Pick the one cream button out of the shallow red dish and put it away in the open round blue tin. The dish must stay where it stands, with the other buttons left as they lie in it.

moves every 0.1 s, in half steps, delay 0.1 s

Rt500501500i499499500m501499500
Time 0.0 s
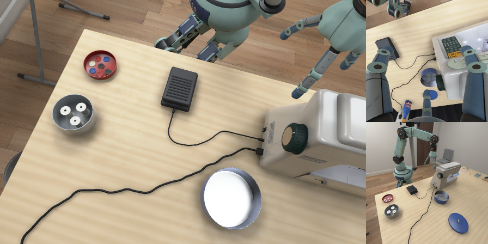C570 R578600321500600501552501414142t500418647i571541647m429541647e549530403

Rt500503500i495497501m505497501
Rt500521506i479488506m521488506
Rt500531507i479488505m521488505
Rt500531505i479488503m521488503
Rt500531501i479488501m521488501
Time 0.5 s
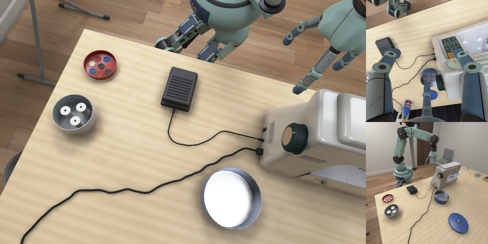C570 R578600321500600501552501414101t500444653i552530652m448530652e549530403

Rt500531498i479488499m521488499
Rt500525495i479488497m521488497
Rt500518494i481489496m520489495
Rt500510495i484491496m514492495
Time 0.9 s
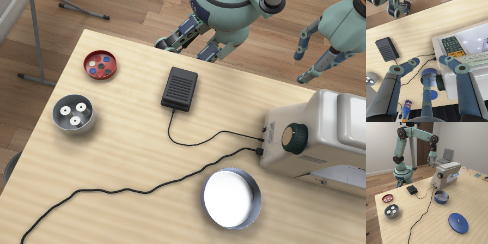C570 R578600321500600501552501414045t500477652i529517651m471517651e549530403

Ri486492497
Ri491495498
hold
hold
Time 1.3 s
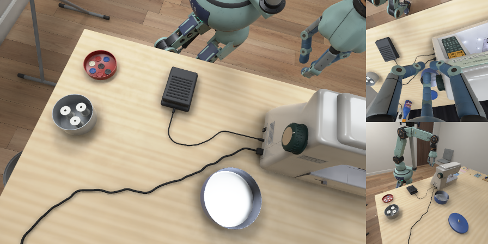C570 R578600321500600501552501414014t500487647i512507647m484509646e549530403

R493502502
R490502503
R493500502
hold
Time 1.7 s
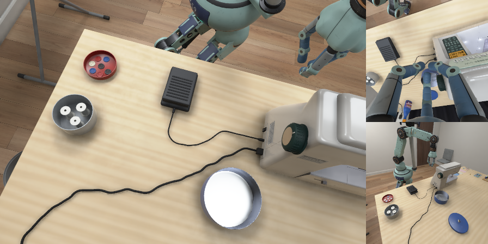C570 R577600322500600501552501414013t500487647i510506647m484509646e549530403

hold
R489504494
R474508488
R449516481
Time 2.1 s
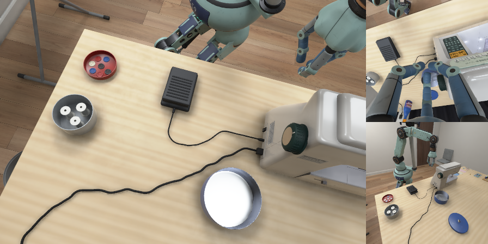C570 R576600321500600501552501414013t500487647i510506647m484509646e548530403

R426522478
R401528481
R387532489499500502500
R385532502
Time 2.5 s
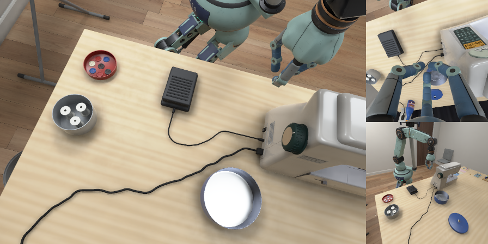C570 R560605317500600501552501414013t500487647i510506647m484509646e543532401

R383532511500502503500
R384532519501502506500
R388530524
R388530530499502504500
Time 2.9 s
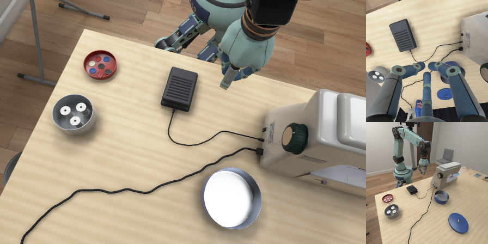C570 R535612319499600501551502414013t500487647i510506647m484509646e535531403

R387532534
R391532537502502504500
R391532542501502506500
R392534545
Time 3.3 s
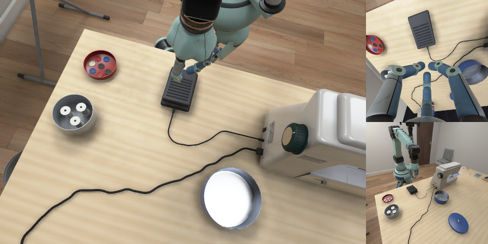C570 R511619326498600501550502413013t500487647i510506647m484509646e527531407

R395534548
R396536549502502504500
R398538550501502506500
R398542553501502506500
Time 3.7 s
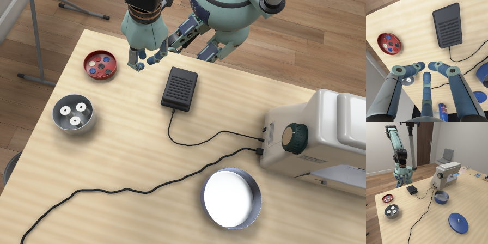C570 R485628338495600501549503413013t500487647i510506647m484509646e519531411

R400544554
R402546555501500506500
R407550555
R412558556502502504500
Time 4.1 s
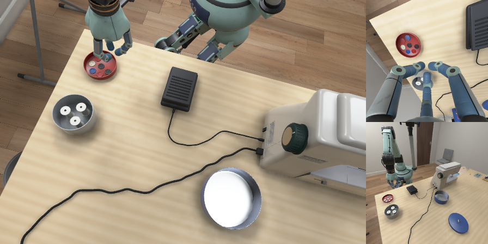C570 R466636348493600501548504412013t500487647i510506647m484509646e513534412

R418562550
R431566543500502503500
R449562534
R468556521
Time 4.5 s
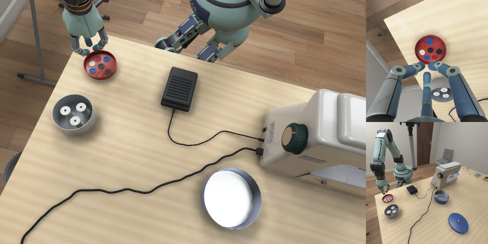C570 R448650359492600502547505412013t500487647i510506647m484509646e503539411

R481548511
R491536505
R498522503
R500510500
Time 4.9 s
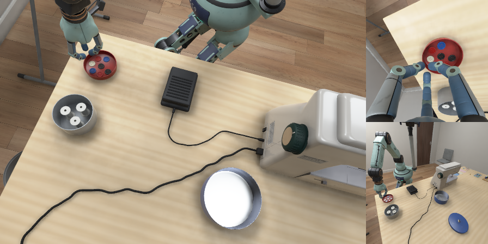C570 R443660363492600502547505412013t500487647i510506647m484509646e498544409

hold
hold
R500500500
hold
R504504498
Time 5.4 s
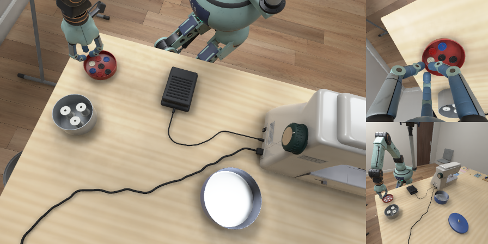C570 R443661363491600502547505412013t500487647i510506647m484509646e498545409

R506510495
R509516492
R509520492
R506522495
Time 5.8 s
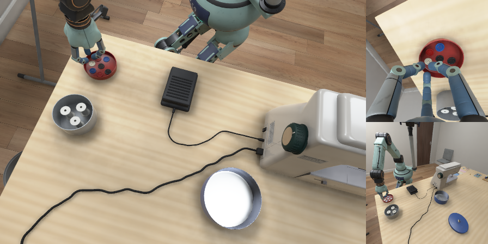C570 R445664362491600502547506412013t500487647i510506647m484509646e498546408

R504522498
R500520500
R500518500
R500514500
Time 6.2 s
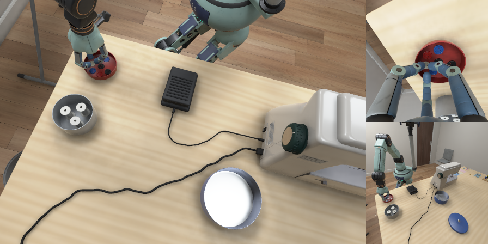C570 R445669361491600502547506412013t500487647i510506647m484509646e496548406

R500510500
R500506500
R500504500
Ri501501501m501499501
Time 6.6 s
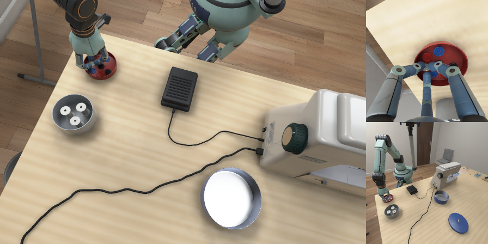C570 R445670361491600502547506412012t500487647i509505646m485509646e496549405

Ri503502501
Rt500499500i504503501m502499501
Ri505503501
Ri505503502
Rm500500499
Rt500502500i498499500m503498499
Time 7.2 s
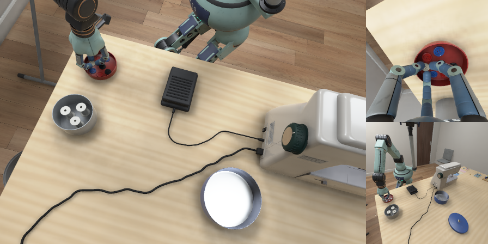C570 R445670361491600502547505412013t500486647i512507647m486508647e496549405

R500504500t500505500i496497500m505497499
Ri496497500
Rt500501500i496497500m505497500
Rt500502498i497499498m503498498
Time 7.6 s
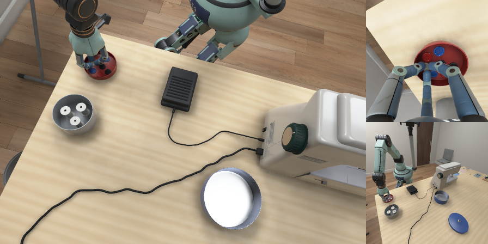C570 R445670361491600502547506412008t500488647i510505647m488507647e496549405

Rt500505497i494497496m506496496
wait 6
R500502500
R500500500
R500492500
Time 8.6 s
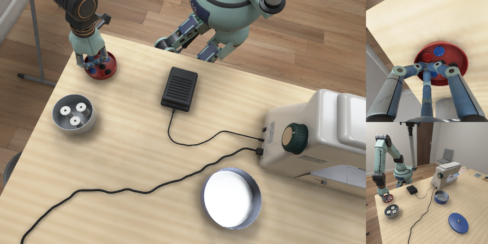C570 R445670361491600502547506412007t500488647i508505646m488507647e496549405

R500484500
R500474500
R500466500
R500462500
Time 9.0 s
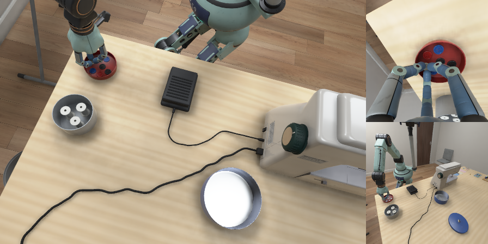C570 R445667361491600502547505412007t500488647i508505646m489507647e497547406

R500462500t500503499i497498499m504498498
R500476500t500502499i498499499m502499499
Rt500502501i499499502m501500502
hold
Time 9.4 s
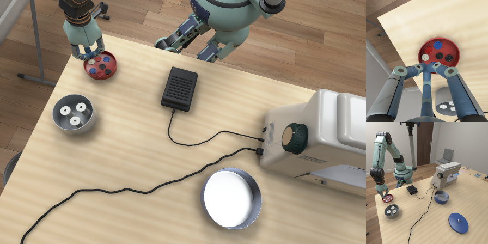C570 R445660361491600502547505412001t500491645i506504645m492504645e499544409

Rt500503501i497498501m502499501
Rt500501500i501500500m501500500
R500502500500504500500t500494499i506503499m496502499
R500504500500510503500
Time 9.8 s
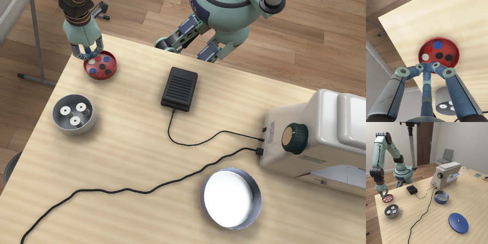C570 R445660361491600502547506412001t500492647i506504648m492505647e499544409

R502510501499518504500
R503514502499524507500
R500514503499524507500
R500510503498518506500
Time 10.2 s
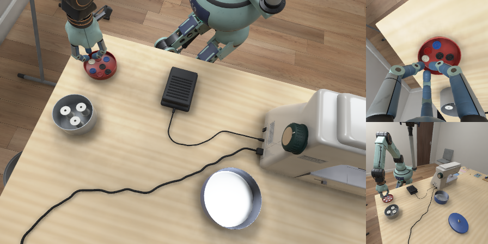C570 R445662361488599503535507407011t500486646i512507646m488507646e499544408

R500506503498510503500
R502504501
hold
hold
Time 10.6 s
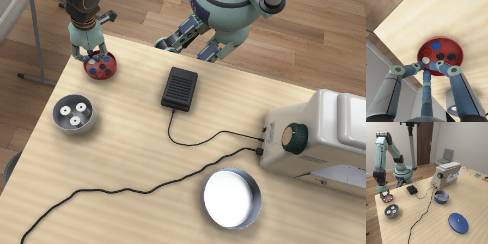C570 R445663362486599503527507404012t500486646i512507647m488507646e499544408

hold
Rt500499500i497498500m499501500
hold
hold
hold
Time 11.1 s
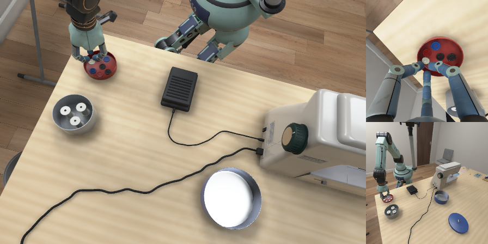C570 R446663362486599503527507404011t500485646i510505647m487507646e499544408

hold
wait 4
R500508500
R497516500
R497520500
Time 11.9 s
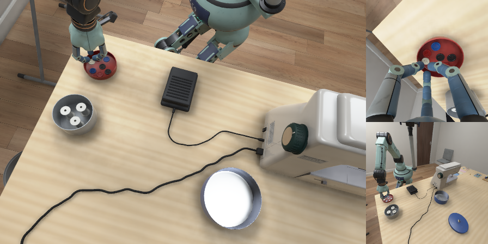C570 R446665362486599503527507404011t500485646i509505647m487508646e499545407

R500520500
R500518500
R500514500
R500510500
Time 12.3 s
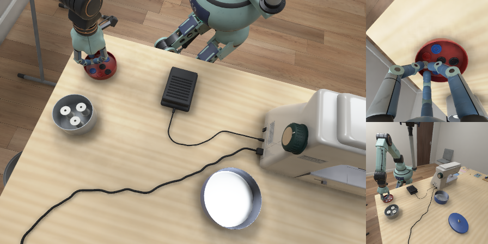C570 R445669362486599503527507404011t500485646i509505647m487508646e497547406

R500508500
R500506500
R500506500
hold
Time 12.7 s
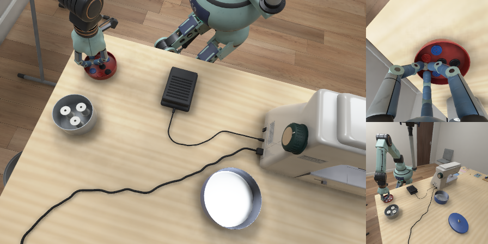C570 R445670362486599503527507404011t500485646i509505647m487508646e497548405

hold
R500502500500500497500t500504500i496498500m504498500
R500502500499500494500
R497502500499500492500t500504500i496498500
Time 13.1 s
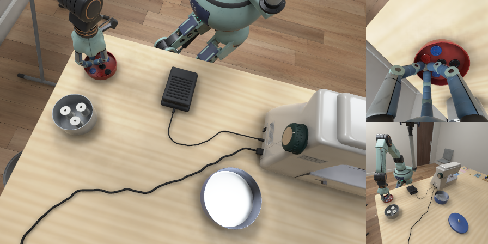C570 R445670362487599503527506404008t500486646i507504647m488507647e497548405

R497504500497500490500t500502499i497498498m503498498
R498504499497500490500t500504497i495497496m506496496
R498506499499500492500
R498504499499500494500t500504498
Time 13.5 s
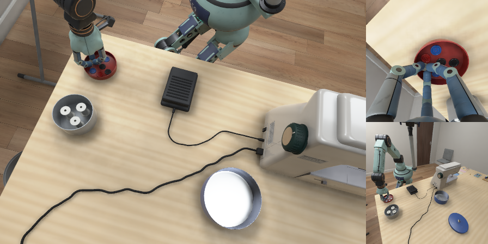C570 R445670362494600501527503404007t500486646i506503646m488507647e495549406

hold
hold
R500504500
hold
hold
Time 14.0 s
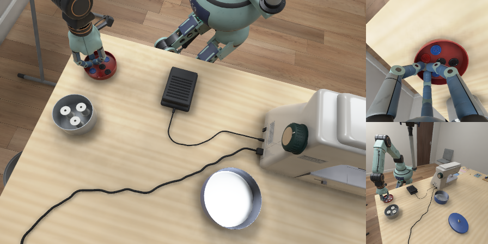C570 R445670362495600501527502404007t500486646i506503646m488508647e494550406

R499502502
hold
R500500500
R500498500
hold
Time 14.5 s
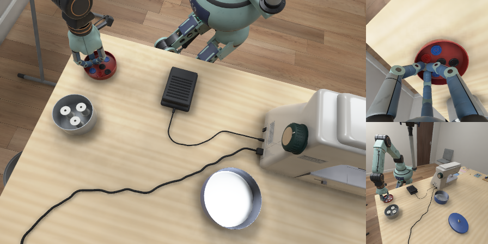C570 R445670362495600501527502404007t500486646i506503646m488508646e494549406

R500498500
hold
hold
R500492500
R501484498
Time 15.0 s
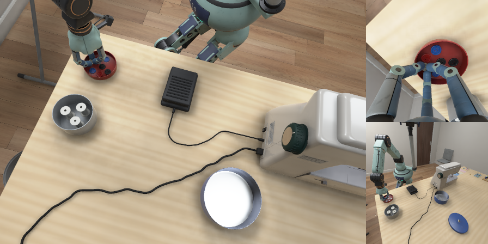C570 R445670362496600501527502404007t500486646i506503646m488507646e495549406

R502470497
R506456495
R514442485
R525432474501500498500
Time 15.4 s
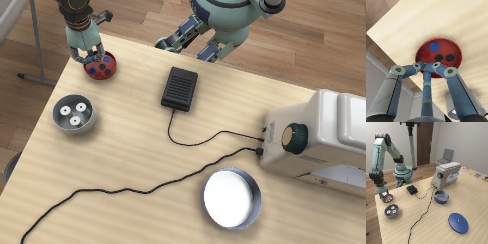C570 R446664361495600501527502404007t500486646i506503646m488507646e497546408

R544434456501496498500
R561442438498488499500
R572454427497476498500t500503499i497498498m504497498
R576466422497464498500i496498498
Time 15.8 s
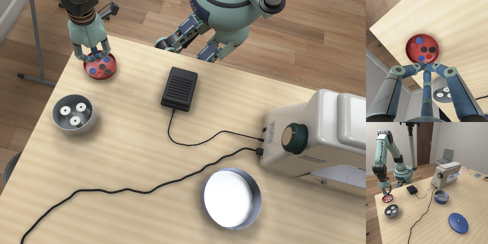C570 R454650352496600501531502405007t500486646i506503646m488507646e504541408

R578476419494454498500t500504498m505497497
R581482418491448498500
R581488418493448499500m504497498
R578492419493448499500m505496497
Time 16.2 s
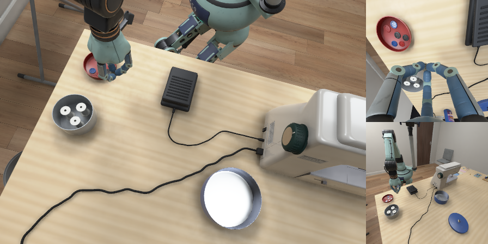C570 R472644335497600496560498420007t500486646i506503646m489507646e511539404

R579496417492446501500
R581498418490448503500
R581498418490448503500
R581502418490446503500
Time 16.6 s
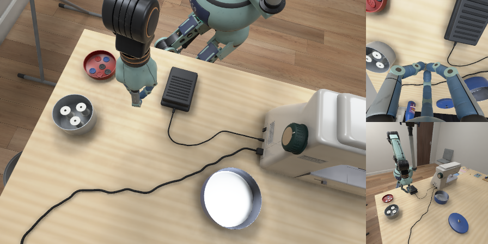C570 R489643316499599490586496450007t500486646i506503646m489507646e517542396

R580504420489448504500
R581504418489448507500
R582504417489448507500
R582506417489448507500
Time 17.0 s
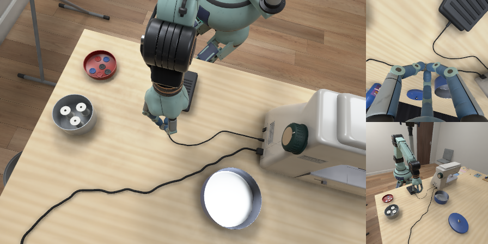C570 R509643296501598482600498493007t500486646i506503646m489507646e524549385

R578510419488448509500
R581510418488448509500
R581512418487448510500
R579512417487450510500
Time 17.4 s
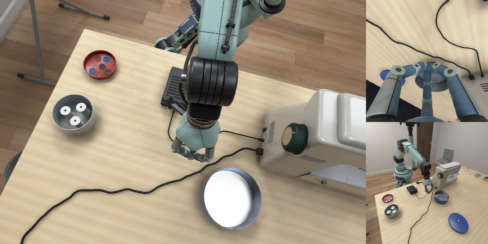C570 R524645280503597477596504527007t500486646i506503646m489507646e530557377

R574512423489454511500
R565514432490462510500
R553514445492474507500
R541512456495484504500
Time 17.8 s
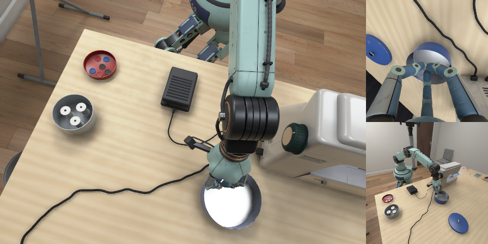C570 R540647264504596471581514557007t500486646i506503646m489507646e539571367

R528510471496492502500
R518508483
R507502491
R502500497
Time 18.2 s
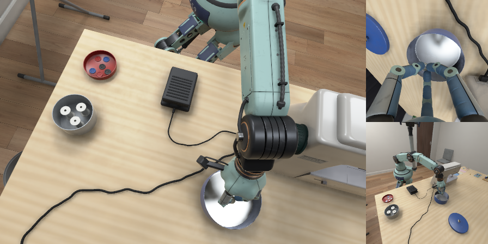C570 R547650257505595469576517563007t500486646i506503646m489507646e543581363

hold
hold
R500512497
R501526493498500499500
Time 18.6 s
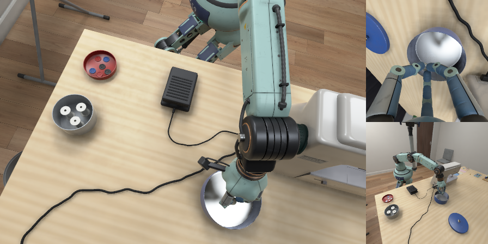C570 R547650256505595469576517563007t500486646i506503646m489507646e544582363

R502544491497498500500
R503552492
R502554494
R499550494498500499500
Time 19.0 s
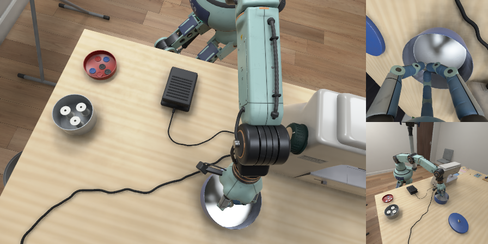C570 R548659255505595468575518564007t500486646i506503646m489507646e544588361

R501542496
R501532496
R501522498
R501512498
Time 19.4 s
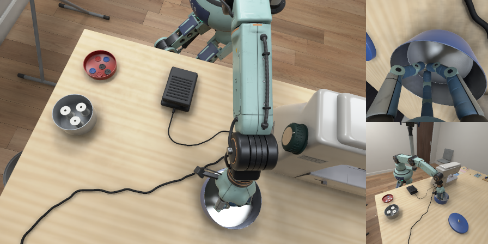C570 R548668254506594467575518563007t500486646i506503646m489507646e544593360

R500504500
hold
hold
Rt500503499i497498498m504497498
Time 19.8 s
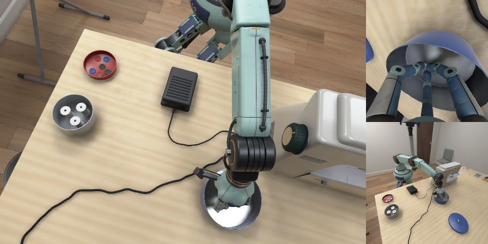C570 R548669254506594467575518563007t500486646i506503646m489507646e544593360

Rt500500499i502501499m501499499
Rt500497500i507505500m497501500
Rt500496500i509506501m496502500
Rm496502501
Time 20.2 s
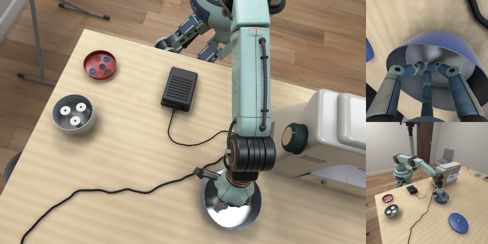C570 R548669254506594467575518563012t500484646i510506645m488508646e544593360

hold
R500498500
hold
R500492500
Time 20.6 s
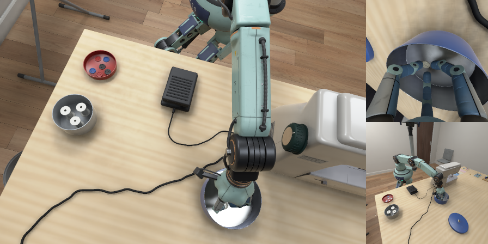C570 R548669254506594467575518563020t500482646i515509647m485509647e544593360

R499482502
R500466503
R499446504
R499428507
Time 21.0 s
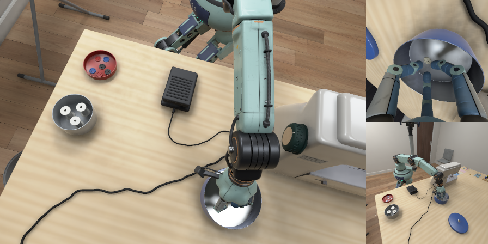C570 R548663254506594467575518563020t500482646i515509647m485509647e544590360

R498414509
R498420509
R498436506
R500460503
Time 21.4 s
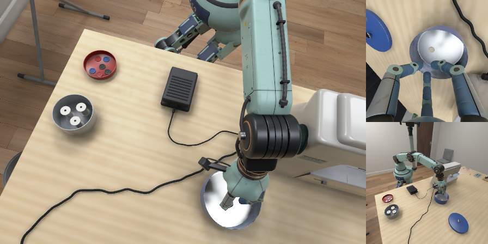C570 R548646256505594467575518563020t500482646i515509647m485509647e543581363

R502482501
hold
hold
hold
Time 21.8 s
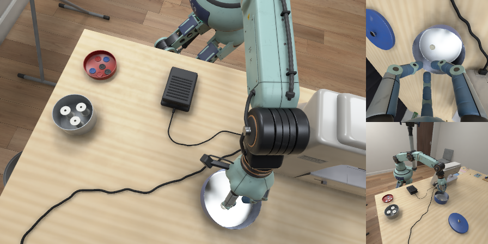C570 R548643256506594467575518563020t500482646i515509647m485509647e544579364

hold
hold
hold
hold
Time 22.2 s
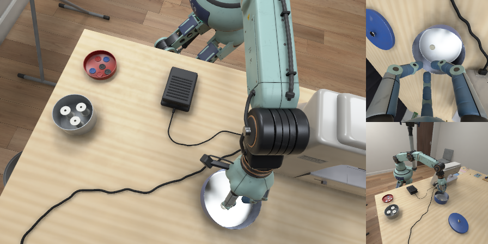C570 R548643256506594467575518563020t500482646i515509647m485509647e544579363

hold
